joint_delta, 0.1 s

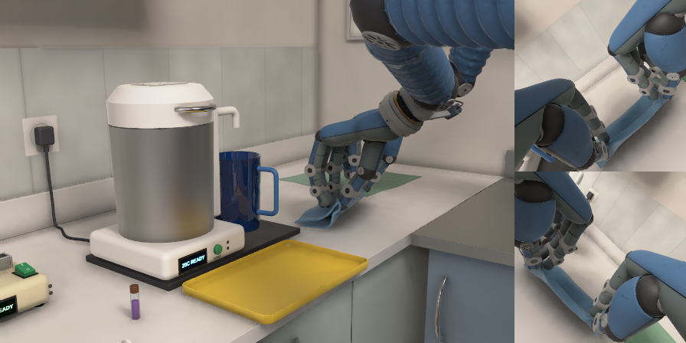R joints 128 18 -18 92 100 -39 -140, 783 -475 64, 24 5 -97, 87 44 23, 0, tips 26 62 198, 38 84 201, 7 83 199, -22 81 194. L joints 96 -21 68 62 -128 -71 96, 746 -308 65, 24 4 -97, -97 3 -24, 0, tips 26 -63 198, 37 -88 201, 7 -85 200, -22 -81 194. Torso joints 310. Camera 145 712 371, 61 -76 -21, -78 -63 -1

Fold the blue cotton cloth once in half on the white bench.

R494515493531514491458500t502525491i498482493m500494497r500500500 L483491497520500481521500t503474490i499517494m501507496r500500500 T501
